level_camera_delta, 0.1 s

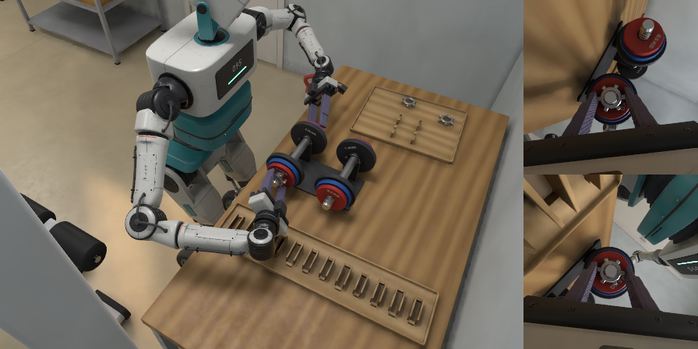R 29 902 746, 16 25 95, -49 -82 30, 55. L 166 903 973, -16 25 -95, 49 -82 -30, 55. Base. Camera 988, -1 76 65, 100 1 0

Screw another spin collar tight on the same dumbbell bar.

R500498500505501507490 L498499500495501492490
